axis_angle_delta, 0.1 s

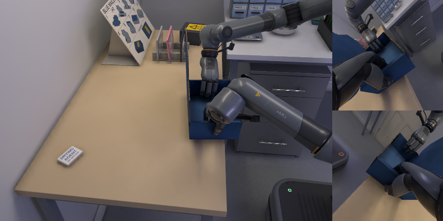R 593 -105 20, 11 -7 -99, -14 99 -8, 4, tips 16 45 121, 25 65 123, 6 66 123, -14 65 120. L 559 144 45, 9 -6 -99, -13 99 -8, 11, tips 17 -35 122, 25 -63 124, 6 -63 124, -14 -63 120. Base. Camera 586 866 699, 15 -76 -63, -99 -17 -3

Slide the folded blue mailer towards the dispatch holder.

right position: -0.1 -0.3 -1.6; rotation: -0.82 0.56 -0.10 1.4; gripper: 0.0; thumb: 0.5 2.3 -1.2; index: -0.1 -1.1 -0.3; middle: 0.0 -0.4 -0.2; ring: 0.0 -0.4 -0.1
left position: 0.2 0.3 -0.4; rotation: -1.00 -0.07 -0.05 9.3; gripper: 0.0; thumb: 0.3 -2.6 -1.2; index: -0.1 1.7 -0.6; middle: 0.0 1.0 -0.3; ring: 0.0 0.1 0.0
base: 0.0 0.0 0.0
